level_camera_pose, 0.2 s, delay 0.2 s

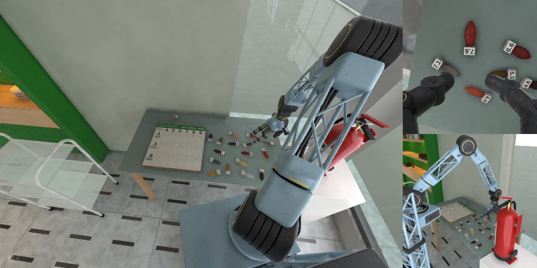R 454 836 650, 0 100 0, -98 0 -19, 41, tips 0 -33 176, 30 123 159, 0 31 178, -30 123 159. Camera 1008, 0 78 62, 100 0 0
R614709413500600500402500481041t500500500i500500500m500500500r500500500

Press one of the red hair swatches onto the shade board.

R613719413500600500402500481041t500499500i500502498r500502498
